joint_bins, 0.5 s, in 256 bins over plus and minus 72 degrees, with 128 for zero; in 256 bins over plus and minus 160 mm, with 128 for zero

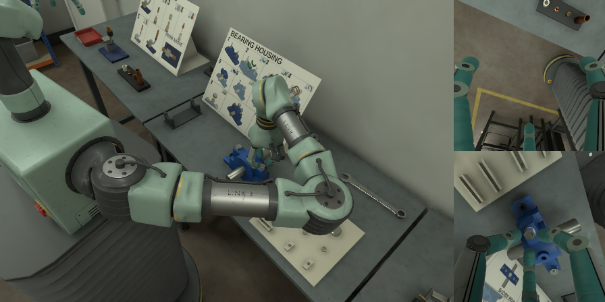R joints 80 59 -73 120 -134 124 87, 417 -294 114, 0 0 -100, -32 95 0, 27, tips 0 -21 147, 19 11 147, -19 11 147. L joints 154 71 -131 82 -135 148 -103, 379 555 324, 0 0 -100, 65 -76 0, 142, tips 0 82 147, 71 -41 147, -71 -41 147. Torso joints 362. Base. Camera -93 -565 792, 52 41 -75, 62 -78 0

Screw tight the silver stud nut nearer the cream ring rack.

136 129 117 127 136 120 64 50 128 128 128 128 128 128 128 128 128 128 128 128 128 128 128 128 255 128 128 128 128 128 128 128 128 128 128 128 128 128
